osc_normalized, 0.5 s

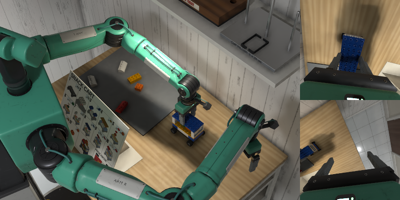R 654 -413 321, 0 0 -100, 0 -100 0, 110. L 637 -55 118, 0 0 -100, -95 -32 0, 57. Base. Camera 116 -1002 1580, 22 59 -78, 90 -42 -6

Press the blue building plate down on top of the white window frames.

[0.000, 0.000, 0.000, 0.000, 0.000, 0.000, -1.00, -0.002, -0.006, -0.003, 0.006, 0.001, -0.011, 0.02, 0.000, 0.000, 0.000]
